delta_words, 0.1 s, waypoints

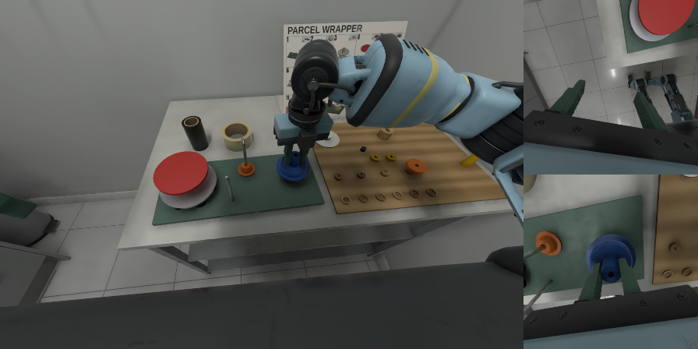R 85 339 297, 0 100 0, 98 0 18, 27. L -343 199 106, 3 99 10, 95 0 -31, 80. Base. Head -5 54. Camera 440, 0 81 58, 100 0 0

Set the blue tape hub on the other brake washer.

R right 1 down 7 tipaway 0 close 8 L right 0 tipaway 0 B500500500 E500498
